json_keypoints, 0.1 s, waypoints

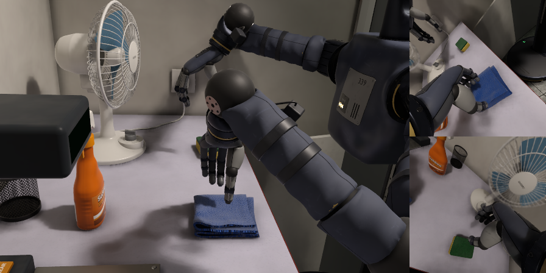R 493 -73 170, -7 -1 -100, 100 -1 -7, 45, tips 15 17 124, 21 77 125, 4 77 125, -13 77 122, -28 79 109. L 457 224 90, 1 11 -99, 9 99 11, 56, tips 15 -11 125, 21 -83 125, 4 -83 125, -13 -81 122, -28 -86 109. Camera 566 797 434, -10 -92 -38, -100 9 4
{"right": {"points": [501.2, -71.8, 289.9, 460.2, -72.5, 172.6, 525.1, -72.9, 167.9], "thumb": [15.2, 16.8, 124.4], "index": [20.8, 76.8, 125.3], "middle": [4.1, 77.1, 125.4], "ring": [-12.7, 77.3, 121.9], "little": [-27.8, 79.3, 109.4]}, "left": {"points": [455.7, 210.3, 209.2, 460.1, 261.4, 94.1, 453.3, 185.7, 85.7], "thumb": [15.0, -11.5, 124.8], "index": [20.9, -83.0, 125.3], "middle": [3.8, -82.8, 125.4], "ring": [-12.6, -80.7, 121.9], "little": [-27.6, -85.6, 109.5]}}

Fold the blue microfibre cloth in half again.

{"right": {"points": [502.0, -75.3, 291.8, 461.4, -74.9, 174.2, 526.6, -75.5, 169.9], "thumb": [15.3, 16.6, 124.4], "index": [20.7, 76.8, 125.3], "ring": [-12.6, 77.5, 121.9], "little": [-27.4, 78.6, 109.3]}, "left": {"points": [456.3, 247.0, 278.4, 461.4, 300.8, 164.0, 454.7, 221.3, 154.5], "thumb": [15.1, -9.1, 124.7], "index": [20.9, -84.8, 125.2], "middle": [3.8, -84.5, 125.3], "ring": [-12.6, -84.3, 122.0], "little": [-27.4, -86.5, 109.4]}}
